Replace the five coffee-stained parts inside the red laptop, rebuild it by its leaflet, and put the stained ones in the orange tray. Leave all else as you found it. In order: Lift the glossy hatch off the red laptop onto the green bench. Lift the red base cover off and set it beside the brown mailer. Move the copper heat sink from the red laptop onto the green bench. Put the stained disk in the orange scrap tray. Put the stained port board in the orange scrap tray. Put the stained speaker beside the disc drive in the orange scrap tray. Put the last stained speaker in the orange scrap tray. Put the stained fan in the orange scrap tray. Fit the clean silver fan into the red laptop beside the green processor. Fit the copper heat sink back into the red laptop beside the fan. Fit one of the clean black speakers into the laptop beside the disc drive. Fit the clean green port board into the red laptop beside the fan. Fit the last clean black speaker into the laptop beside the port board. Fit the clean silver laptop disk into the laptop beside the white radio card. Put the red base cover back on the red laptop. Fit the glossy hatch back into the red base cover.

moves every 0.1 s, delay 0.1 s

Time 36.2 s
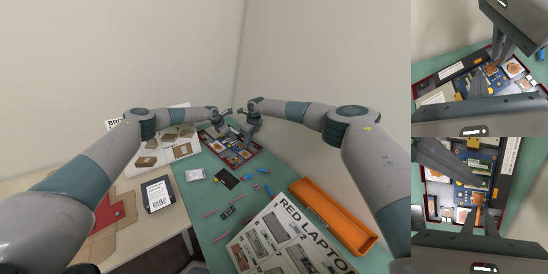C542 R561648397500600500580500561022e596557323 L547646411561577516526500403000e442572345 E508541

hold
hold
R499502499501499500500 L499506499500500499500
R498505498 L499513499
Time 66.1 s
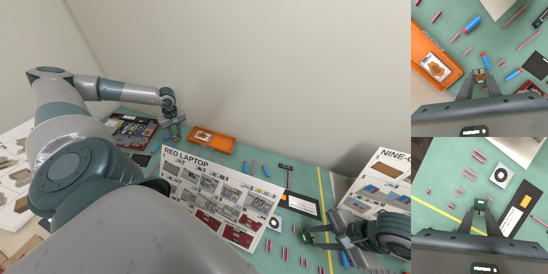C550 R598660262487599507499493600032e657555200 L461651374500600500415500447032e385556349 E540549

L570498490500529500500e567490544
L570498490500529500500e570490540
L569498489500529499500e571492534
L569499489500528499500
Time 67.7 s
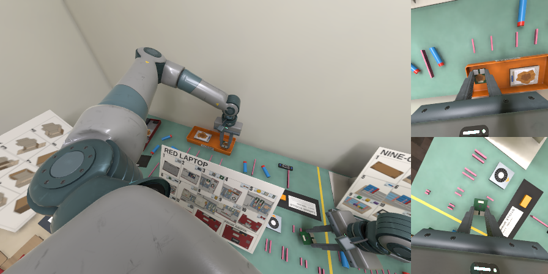C550 R598660262487599507499493600032e656555200 L527655366501600499408501538032e449552376 E540549

hold
L498499500
hold
hold
hold
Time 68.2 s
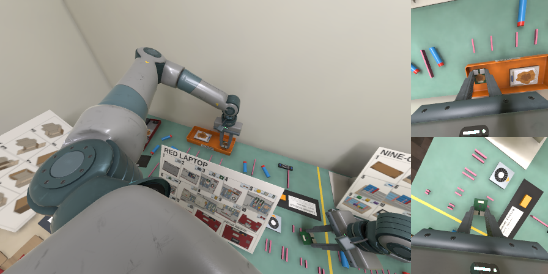C550 R598660262487599507499493600032e656555200 L526655366501600499408501538032e449552376 E540549

hold
L500506500501501500500
L500513500501501501500
L500519499
L500520500
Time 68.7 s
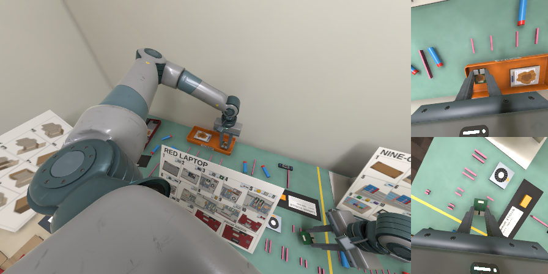C550 R598660262487599507499493600032e656555200 L526657366500600500408500539032e450554377 E540549

L499518499
L499513499501501500514
L499507499501501500506
L500503499
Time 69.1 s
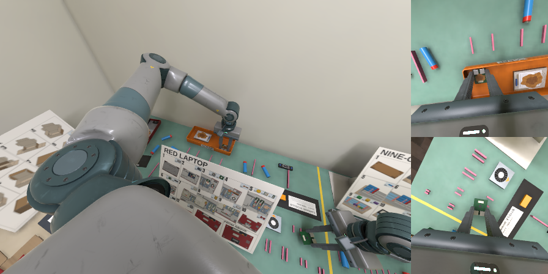C550 R598660262487599507499493600032e656555200 L526663366499600500408499539046e451557376 E540549

hold
hold
hold
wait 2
L499491500
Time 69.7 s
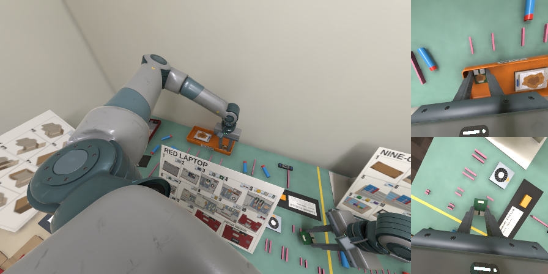C550 R598660262487599507499493600032e656555200 L526665366499600501408499540038e452558377 E540549

L499482500
L499476499
L497476499500498500500
Re500500502 L486479500499492500500e485488499
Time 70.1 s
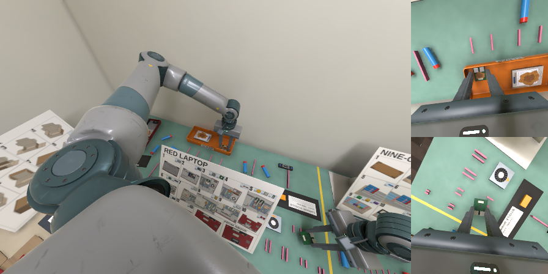C550 R598660262487599507499493600032e656555200 L526659366500600501408499539038e451555377 E540549

L470484503499485500500e470490497
L450489505499476500500e451495493
L436493506499469501538e436500489
L428496506498465501500e430502484
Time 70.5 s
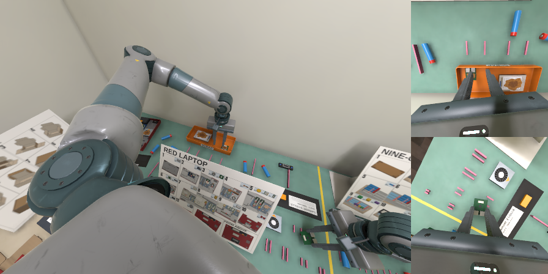C550 R598659262487599507499493600032e656553199 L515652367500600500402500520038e440550375 E540549

L425498507498464501500
L424500507498464501500
L425500507499464502500
L426499506499464502500
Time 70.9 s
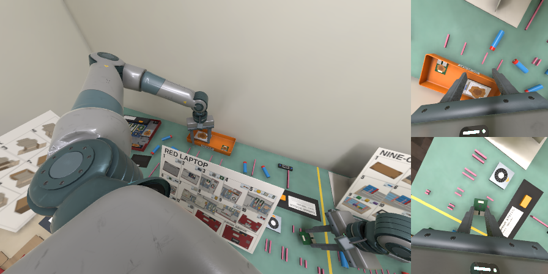C550 R598661262487599507499493600032e656555200 L490654370500600497403499477076e415553368 E540549

L426499506499464502500
L425499506499464502500
L425499507499464503500
L425499507499463503500e449510453
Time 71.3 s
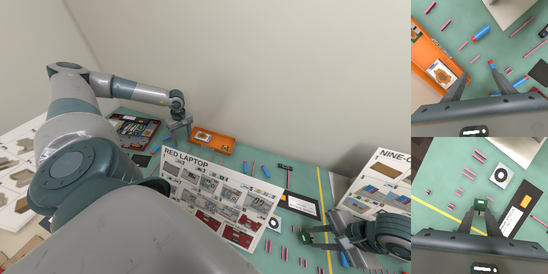C550 R598661262487599507499493600032e656555200 L464654372499600496422497438076e391556354 E540549

L426499507499463503500e454511452
L425499506499464503500e459514451
L426499506499464503500
L426500506499464503500
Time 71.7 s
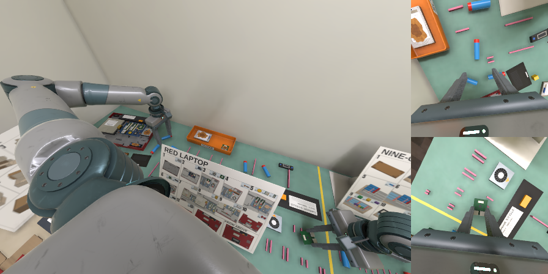C550 R598659262487599507499493600032e657554200 L438652375499600494456494410076e374558336 E540549

L426500506499464504500
L426499506499464504500
L425499507499464504500e482507466
L425499506499464504500e485506470
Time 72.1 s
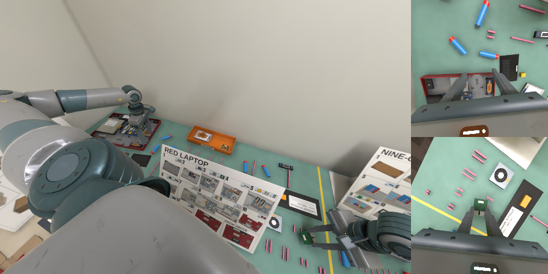C550 R598659262487599507499493600032e657554200 L412653378498600491498491400076e364561321 E540549

L426498507500464504500e488505474
L426498506500464505500e491504479
L426498507500464505500e494504485
L426499507500464505500e496501490
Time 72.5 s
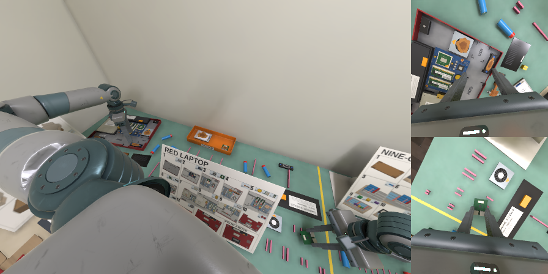C550 R599659262487599507499493600032e657554200 L386653380499599489541491409076e359563311 E540549

L426499507500464505500e499502498
L425499507500464506500e501502503
L426499507500465506500e503501508
L426502507500465506500e506501515
